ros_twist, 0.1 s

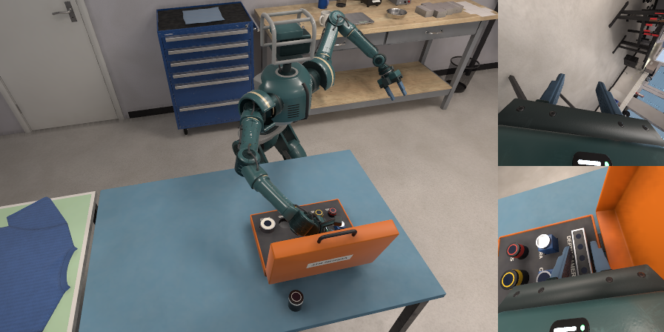R 622 -404 867, 40 59 -70, 83 -55 1, 36. L 357 523 918, 70 0 -71, 71 -1 70, 60. Base. Camera 882 -1074 1857, -52 50 -69, 71 70 -3

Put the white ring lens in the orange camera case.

right_twist: {linear: {x: 0.004, y: -0.002, z: 0.066}, angular: {x: 0.00, y: 0.00, z: 0.00}}
right_gripper: {position: 0.036}
left_twist: {linear: {x: 0.000, y: 0.000, z: 0.000}, angular: {x: 0.00, y: 0.00, z: 0.00}}
left_gripper: {position: 0.060}
cmd_vel: {linear: {x: 0.000, y: 0.000}, angular: {z: 0.00}}
